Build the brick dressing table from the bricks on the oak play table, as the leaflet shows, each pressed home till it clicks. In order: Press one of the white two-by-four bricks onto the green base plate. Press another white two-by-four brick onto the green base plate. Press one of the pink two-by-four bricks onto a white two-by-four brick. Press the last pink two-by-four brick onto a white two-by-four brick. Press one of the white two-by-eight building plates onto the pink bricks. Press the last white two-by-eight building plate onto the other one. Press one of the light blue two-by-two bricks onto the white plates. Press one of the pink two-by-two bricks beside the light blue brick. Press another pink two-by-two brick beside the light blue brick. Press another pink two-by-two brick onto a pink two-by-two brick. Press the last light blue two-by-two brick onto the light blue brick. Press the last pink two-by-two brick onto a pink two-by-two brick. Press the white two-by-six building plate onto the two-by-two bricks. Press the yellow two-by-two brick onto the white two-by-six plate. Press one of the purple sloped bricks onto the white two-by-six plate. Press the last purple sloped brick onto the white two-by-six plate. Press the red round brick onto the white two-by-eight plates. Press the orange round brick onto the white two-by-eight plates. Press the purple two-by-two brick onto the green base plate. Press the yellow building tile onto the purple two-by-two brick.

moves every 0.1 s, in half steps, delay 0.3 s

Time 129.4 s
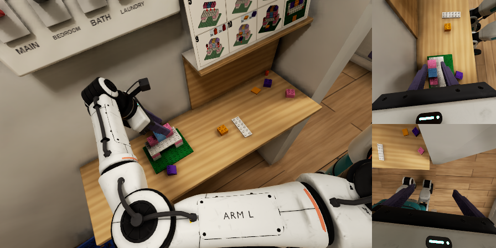C555 R627595363500600500592500540128e697550375 L465633340532591528560504420046e474575251

L610508532510478493500
L610510534508480493500
L613512535507480494500e494500521
Re502500499 L613512537503480495500e490498543
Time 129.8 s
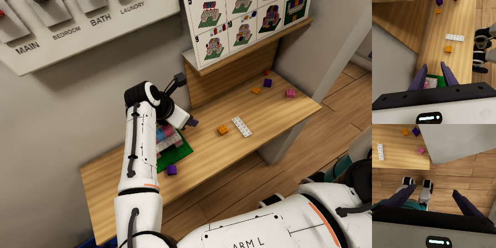C555 R627595363500600500592500540128e697550375 L489632346528586543574509434046e476575242

L615510536500482494500e488500564
L615512536500482494500e489502583
L616514538499482496500e496506606
L617514540497484497500e506510630
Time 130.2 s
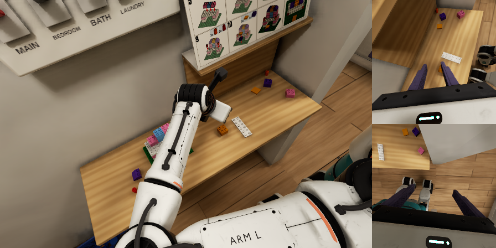C555 R627595363500600500592500539128e698550375 L517635355523583550585508448046e474575252

L611518544494484495500e519512640
L604520546493484496500
L600518549491484498500
L601518551491484498500
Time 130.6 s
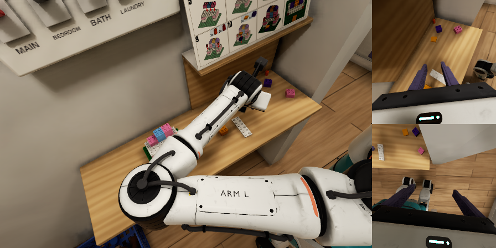C555 R627595363500600501592499540128e697550375 L540638363519584551590505457046e475577279

L601522551489484499500e583510630
L597528552488486502500e592506617
L593528553486488502500
L588530551486488502500
